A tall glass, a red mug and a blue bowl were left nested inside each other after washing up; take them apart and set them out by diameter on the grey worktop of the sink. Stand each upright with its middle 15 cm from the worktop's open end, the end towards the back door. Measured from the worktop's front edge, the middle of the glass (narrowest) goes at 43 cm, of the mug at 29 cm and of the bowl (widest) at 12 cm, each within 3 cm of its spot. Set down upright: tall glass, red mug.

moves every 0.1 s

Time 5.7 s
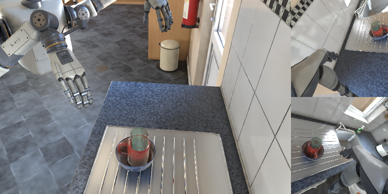C537 R444603392500600500564500423096t515488623i521606624m504606625r487607622l472604602e371591401 L503584487500600500437500578096t515512623i521394624m504394625r487393622l472396602e467565563

hold
R496500499
R489500497
R479500494e478500492
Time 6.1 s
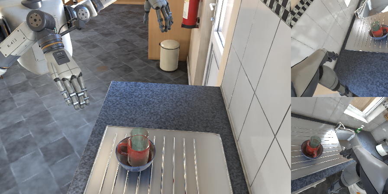C537 R441603391500600500564500423096t515488623i521606624m504606625r487607622l472604602e369592400 L503585487500600500437500578096t515512623i521394624m504394625r487393622l472396602e467565563

R470500491e469498490
R464500488e465500491
R461500487e458497492
R459500487e454495494
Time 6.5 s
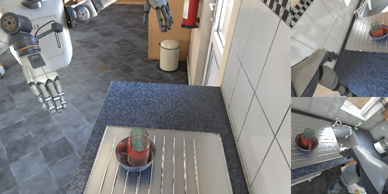C537 R427603387501600500564500423096t515488623i521606624m504606625r487607622l472604602e353591396 L503584487500600500437500578096t515512623i521394624m504394625r487393622l472396602e467565563

R458500488
R460500489
R463500489
R471500491
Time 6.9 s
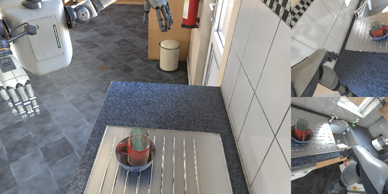C537 R408603382501600500564500423096t515488623i521606624m504606625r487607622l472604602e335591397 L503584487500600500437500578096t515512623i521394624m504394625r487393622l472396602e467565563

R479499493
R487500495
hold
R499500500
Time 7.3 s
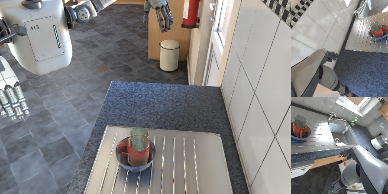C537 R403603380500600500564500423096t515488623i521606624m504606625r487607622l472604602e329591398 L503584487500600500437500578096t515512623i521394624m504394625r487393622l472396602e467565563

hold
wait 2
L503501501499499501500
L507502502497497501500
L511503503496495502500
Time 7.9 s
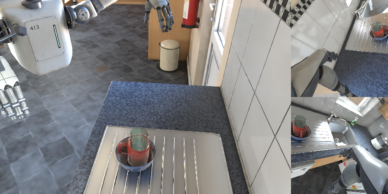C537 R403603380500600500564500423096t515488623i521606624m504606625r487607622l472604602e329591398 L504585487499600499436500577096t515512623i521394624m504394625r487393622l472396602e467566563

L514505504494494503500
L517508504493493504500
L521511504492491505500
L523515503491490507500
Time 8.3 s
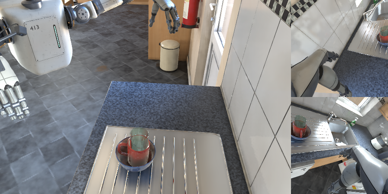C537 R403603380500600500564500423096t515488623i521606624m504606625r487607622l472604602e329591398 L512588489493599487427504568096t515512623i521394624m504394625r487393622l472396602e470574563

L524519500491490508500
Re500500499 L525524497491489509500e509529491
L524528492491489510500e511536485
L522530484491490510500e511535480
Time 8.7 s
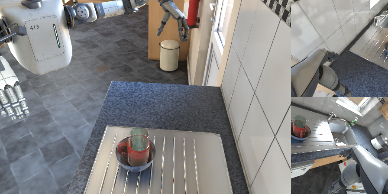C537 R403603380500600500564500423096t515488623i521606624m504606625r487607622l472604602e329591398 L521596487484595473418502557096t515512623i521394624m504394625r487393622l472396602e474588559

L519535478493491511500e510533476
L515536470494492511500e510532470
L511536462495493511500e511528463
L505534454496495511500
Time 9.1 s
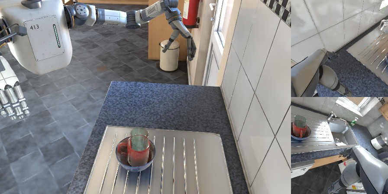C537 R403603380500600500564500423096t515488623i521606624m504606625r487607622l472604602e329591398 L529614473471587460411491545096t515512623i521394624m504394625r487393622l472396602e478602546

L499531446498497509500
L493528440500498508500
L487522436501499506500
L481515434502501504500
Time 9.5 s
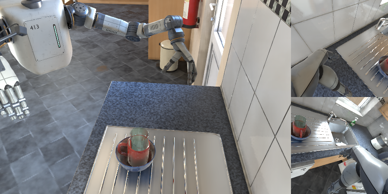C537 R403603380500600500564500423096t515488623i521606624m504606625r487607622l472604602e329591398 L526625451461582458412480542096t515512623i521394624m504394625r487393622l472396602e480608524

L477509434503502501500
L473504436504502499500
L470499439505503496500
L469494443505503494500
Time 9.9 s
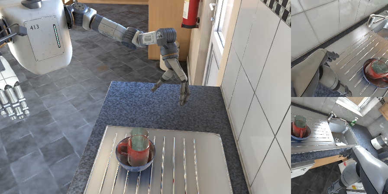C537 R403603380500600500564500423096t515488623i521606624m504606625r487607622l472604602e329591398 L513628419459585466414477545096t515512623i521394624m504394625r487393622l472396602e478606501

L469491448504503493500
L470489454504503491500
L472488460504503490500
L474487465503503490500e485483472
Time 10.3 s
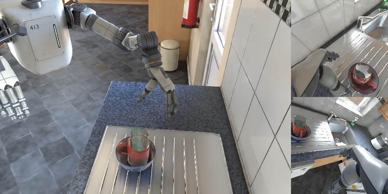C537 R403603380500600500564500423096t515488623i521606624m504606625r487607622l472604602e329591398 L502624401468591473413483547096t515512623i521394624m504394625r487393622l472396602e471599484

L476486470502503490500e486484477
L480487476502502491500e486486481
L483488480501502492500e488488484
L487490485501501493500
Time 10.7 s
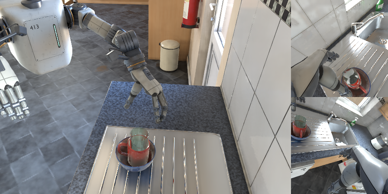C537 R403603380500600500564500423096t515488623i521606624m504606625r487607622l472604602e329591398 L492618388481596477414495550096t515512623i521394624m504394625r487393622l472396602e465593475

L490492490501501495500
L494495494500501497500
hold
L500500499
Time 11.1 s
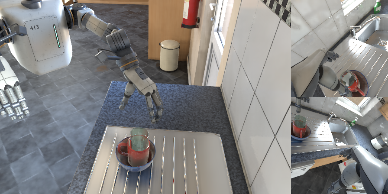C537 R403603380500600500564500423096t515488623i521606624m504606625r487607622l472604602e329591398 L489616385486597478414500551096t515512623i521394624m504394625r487393622l472396602e462591472

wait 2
Lt500499500i500501500m500501500r500501500l500501500
L500504500t500496501i500505501m500505500r500505500l500503502
L500510500t500495501i500507501r500505500
L500517500t500493501i500506501m500505500r500505500
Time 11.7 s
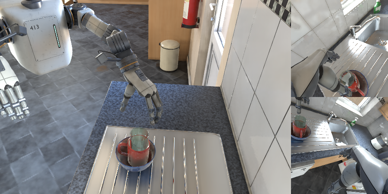C537 R403603380500600500564500423096t515488623i521606624m504606625r487607622l472604602e329591398 L489618384486597478414500551095t515509624i521400625m504398625r488398622l472398604e462592472

L500523501m500505500r500505500l500503501
L500526501t500495501i500502500m500501500l500504502
L500528500t500489501i500506500m500502500
L500528500t500497500i500501500
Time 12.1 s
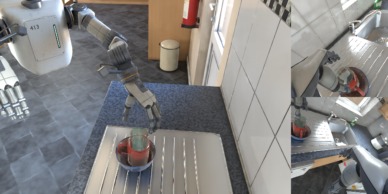C537 R403603380500600500564500423096t515488623i521606624m504606625r487607622l472604602e329591398 L489629385486597478414500551082t515500625i521405626m504401625r488402622l472402606e462598474

L499528500t500494500i500502500m500504500
L499526500t500506499i500497500m500501500
L499523500
L500518500
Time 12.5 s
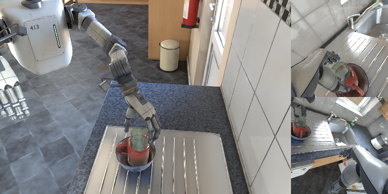C537 R403603380500600500564500423096t515488623i521606624m504606625r487607622l472604602e329591398 L488640385486597478414499551082t515501625i521404626m504404625r488402622l472402606e462604475

L500512500
L500506500
L500502500
hold
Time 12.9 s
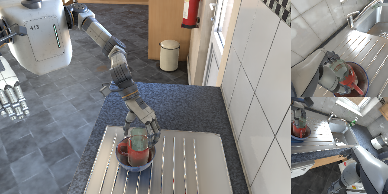C537 R403603380500600500564500423096t515488623i521606624m504606625r487607622l472604602e329591398 L488644385486597478414500551084t515503624i521403626m504403625r488402622l472402606e461606475

hold
Lt500495500i500504500m500505500r500505500l500502501
hold
Lt500495500i500504500m500505500r500505500l501502501
Lt500495500i500504500m500505500r500505500l501504501
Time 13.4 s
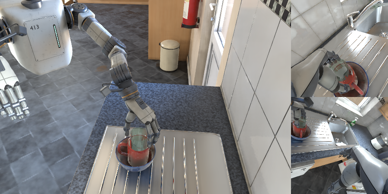C537 R403603380500600500564500423096t515488623i521606624m504606625r487607622l472604602e329591398 L488644385486597478414500551075t515498624i521407626m504408625r488407622l472404607e461606475

Lt500495500m500505500r500505500l500504502
Lt500495500i500504500m500505500r500505500l500503501
Lt500496500i500504500m500505500r500505500l500509501
Lt500496500m500505500r500505500l500508501
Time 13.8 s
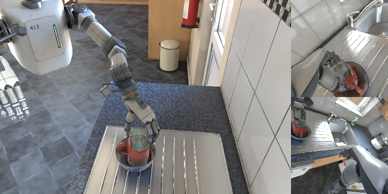C537 R403603380500600500564500423096t515488623i521606624m504606625r487607622l472604602e329591398 L488644385486597478414500551065t515492624i521412626m504414625r488413622l472409608e461606475

Lt500496500i500504500m500505500r500505500l500506500
Lt500496500i500504500m500499500r500505500l500505500
Lt500501500i500504500m500499500r500505500l500505500
Li500504500r500505500l500506500
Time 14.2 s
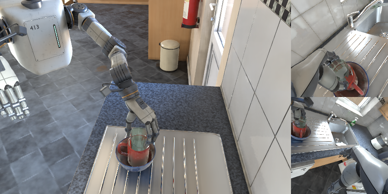C537 R403603380500600500564500423096t515488623i521606624m504606625r487607622l472604602e329591398 L489644385486597478414500551059t515489624i521416626m504415625r488420622l472420609e461606475

Lt500493500i500503500m500503500r500501500l500499500
Lt500483498i500506499m500505499r500499500
Lt501477497i500510499m500507499
Li500511499
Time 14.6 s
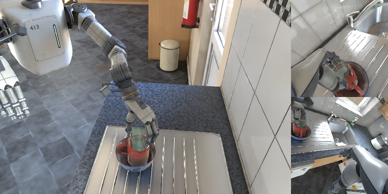C537 R403603380500600500564500423096t515488623i521606624m504606625r487607622l472604602e329591398 L488644385486597478414499551055t515486624i521417625m504416625r488422622l472420609e461606475

Lt501479497i500514499m500510499r500502500l500502500
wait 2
L500496500
L500493500
L501488500
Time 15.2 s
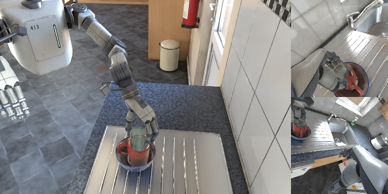C537 R403603380500600500564500423096t515488623i521606624m504606625r487607622l472604602e329591398 L489642385486597478414499551054t515487624i522419626m504417626r488422622l472421609e461605475

L501484500t501478496r500503499
L500480500
L499478499
R500500500 L499477500
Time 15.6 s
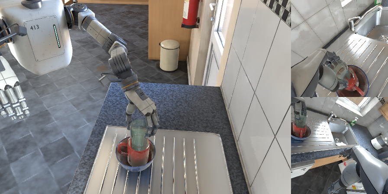C537 R403603380500600500564500423096t515488623i521606624m504606625r487607622l472604602e329591398 L489635385486597478414500551054t515487624i522419626m504417626r487423621l472421609e462602474

L500477500e503486499
L501477500
L501477501
L499477501
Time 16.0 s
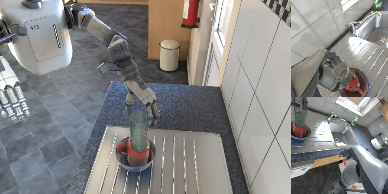C537 R403603380500600500564500423096t515488623i521606624m504606625r487607622l472604602e329591398 L489624385486597478414500551054t515487624i522419626m504417626r487423621l472421609e463596474

L499477500
L500481500
L500484500
L500487500
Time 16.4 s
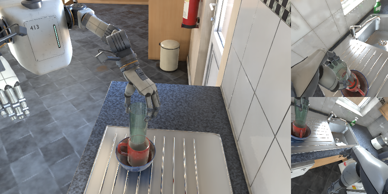C537 R403603380500600500564500423096t515488623i521606624m504606625r487607622l472604602e329591398 L489616385486597478414499551054t515487624i522419626m504417626r487423621l472421609e462591472

L500491500
L500495500
Li498511498m501509498
hold
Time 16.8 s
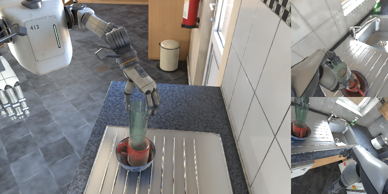C537 R403603380500600500564500423096t515488623i521606624m504606625r487607622l472604602e329591398 L489614385486597478414499551054t515487624i521419625m504417625r487423621l472421609e462590472

hold
L502499503
L504499507500499500500
L506499510500498500500
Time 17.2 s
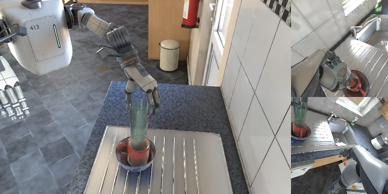C537 R403603380500600500564500423096t515488623i521606624m504606625r487607622l472604602e329591398 L490614387486597478414500551054t515487624i521419625m504417625r487423621l472421609e463591473

L508499512500498500500
L509499514500498500500
L510500517500498500500
L512500519500497500500
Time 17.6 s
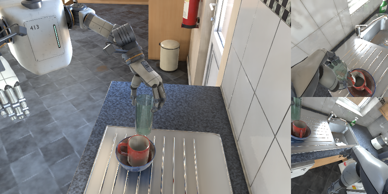C537 R403603380500600500564500423096t515488623i521606624m504606625r487607622l472604602e329591398 L494614393488597477412500548054t515487624i521419625m504417625r487423621l472421609e467594478

L514500521501497500500
L516500523500496500500
L518500526500496500500e514504522
L519501529500496500500
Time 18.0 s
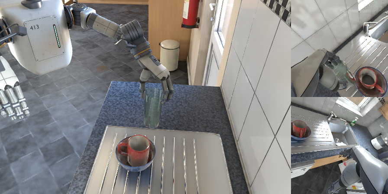C537 R403603380500600500564500423096t515488623i521606624m504606625r487607622l472604602e329591398 L501614402489597477410500543054t516487624i521419625m504417625r487423621l472421609e473596486

L521501532500495500500
L521503534501495500500
L521504534501495500500
L521505534500495501500
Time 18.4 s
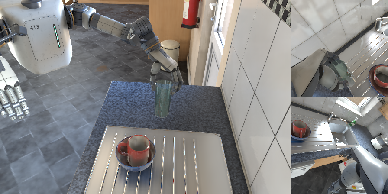C537 R403603380500600500564500423096t515488623i521606624m504606625r487607622l472604602e329591398 L511616418491597476406500535054t515487624i521419625m504417625r487423621l472421609e478600497

L521506533500494501500
L520507532500494500500
L520507532500495500500
L521507532501495500500
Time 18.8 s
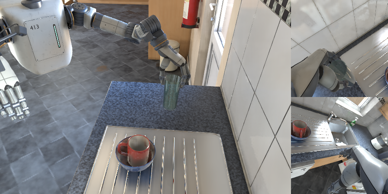C537 R403603380500600500564500423096t515488623i521606624m504606625r487607622l472604602e329591398 L521620433493597475404500527054t515487624i521419625m504417625r487423621l472421609e481603509

L522507533501494500500e503501527
L521508532500494500500t499478496i499511499r501502500e503499527
L522508531500495500500
L522508531500495500500
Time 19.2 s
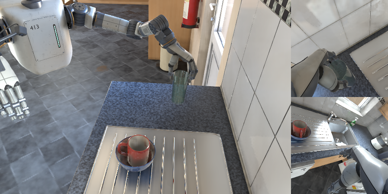C537 R403603380500600500564500423096t515488623i521606624m504606625r487607622l472604602e329591398 L530623447495597475402499519054t515487624i521419625m504417625r488423621l472421609e482603520

L522507532500494500500
L521507532500494500500
L520507531500494500500
L520507530500494499500
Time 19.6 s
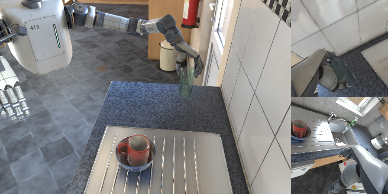C537 R403603380500600500564500423096t515488623i521606624m504606625r487607622l472604602e329591398 L539626459497597474401499511054t514487624i521419625m504417625r488423621l472421609e482603529

L520508529500495499500
L517511525501496500500
L514513520501496500500
L510513515500497500500t501478496
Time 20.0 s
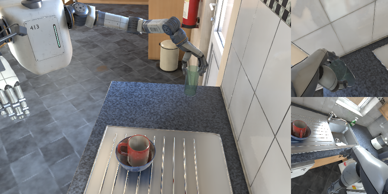C537 R403603380500600500564500423096t515488623i521606624m504606625r487607622l472604602e329591398 L547632471499597475400500503054t514487624i521419625m504417625r488423621l472421609e481603535

L509513513500498500500
L506515509
L504516506500499500500
L501515503
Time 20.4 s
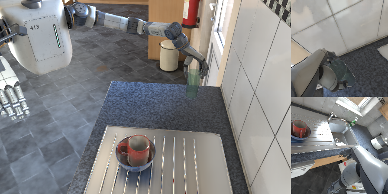C537 R403603380500600500564500423096t515488623i521606624m504606625r487607622l472604602e329591398 L550639474499597474400499502054t514487624i521419625m504417625r488423621l472421609e480604537

L500514501
L500511500
L500509500
hold
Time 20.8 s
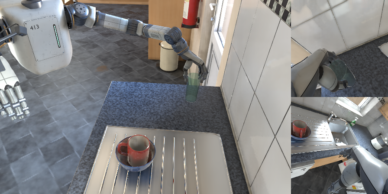C537 R403603380500600500564500423096t515488623i521606624m504606625r487607622l472604602e329591398 L550644474499597474400500502054t514487624i521419625m504417625r488423621l472421609e479606537

L499501500
Lt502478496
hold
hold
